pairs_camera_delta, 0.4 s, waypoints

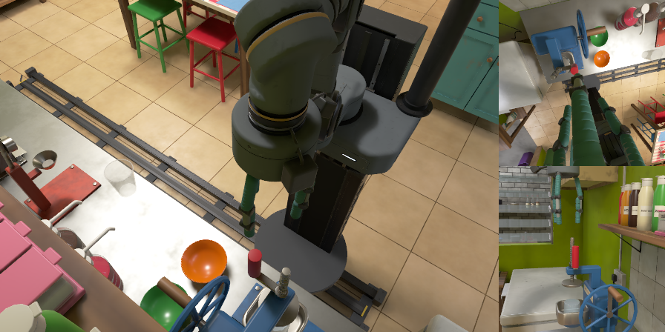R 27 65 562, -2 61 79, -99 -9 5, 74. Camera 1853, 1 -60 -80

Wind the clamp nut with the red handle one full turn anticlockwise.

position x=+6 y=-9 z=+6 rotation rx=+0.7 ry=+0.1 rz=-0.2 grip=+1
